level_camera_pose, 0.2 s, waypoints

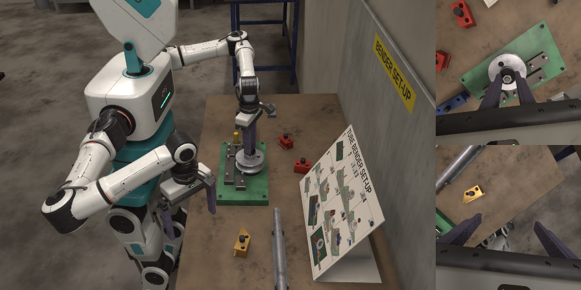R -119 830 751, 0 100 0, -78 0 -63, 128. L 66 907 1168, 0 100 -1, -48 0 -88, 31. Base. Camera 1038, -3 60 80, 100 6 0
R470708438500600500422500437128 L516727542500600499452500412031 B500500500

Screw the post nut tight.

R471708438500600501422500437128 L517727542500600500496500400031
